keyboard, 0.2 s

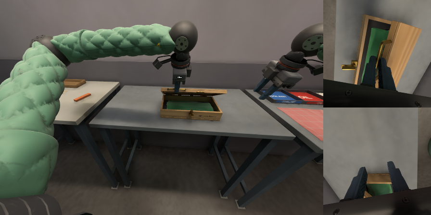R 435 218 428, -7 96 27, -9 26 -96, 40. L 69 210 456, 2 95 31, 8 -31 95, 7. Head 16 34. Camera 380, 0 57 82, 100 0 0

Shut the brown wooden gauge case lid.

L> a1 f14 s9 x1
